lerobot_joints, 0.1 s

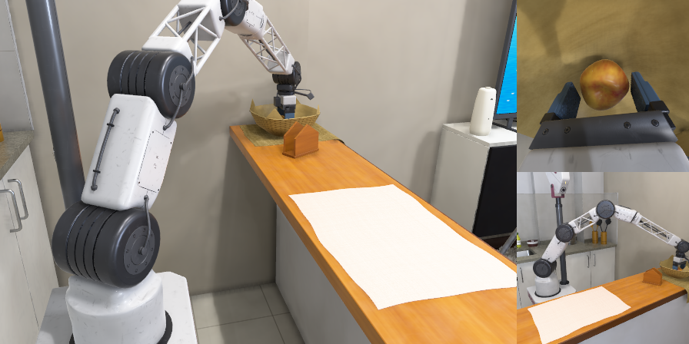R joints -53 34 18 67 0 61 53, 655 842 55, -1 0 -100, 0 -100 0, 82. Camera 125 -786 504, 23 90 -37, 97 -25 0
{"j1.pos": -52.9, "j2.pos": 34.4, "j3.pos": 18.1, "j4.pos": 67.1, "j5.pos": 0.3, "j6.pos": 60.6, "j7.pos": 52.8, "grip.pos": 87}

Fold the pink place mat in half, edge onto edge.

{"j1.pos": -52.9, "j2.pos": 33.1, "j3.pos": 16.7, "j4.pos": 66.5, "j5.pos": 0.3, "j6.pos": 63.9, "j7.pos": 52.8, "grip.pos": 87}
